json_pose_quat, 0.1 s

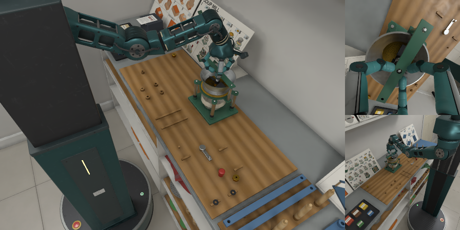R -76 -600 205, -6 8 -100, 1 100 8, 27, tips 0 -26 136, 17 10 137, -17 10 135. Base. Camera -694 -72 864, 58 -30 -76, -46 -89 0
{"arm": {"position": [-0.076, -0.600, 0.205], "rotation": [0.029, -0.002, -0.999, -0.038], "gripper": 0.027, "thumb": [0.000, -0.026, 0.136], "index": [0.017, 0.010, 0.137], "middle": [-0.017, 0.010, 0.135]}, "base": [0.000, 0.000, 0.000]}

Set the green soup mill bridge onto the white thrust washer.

{"arm": {"position": [-0.076, -0.600, 0.203], "rotation": [0.030, -0.002, -0.999, -0.038], "gripper": 0.012, "thumb": [0.000, -0.021, 0.133], "index": [0.015, 0.005, 0.135], "middle": [-0.015, 0.006, 0.134]}, "base": [0.000, 0.000, 0.001]}
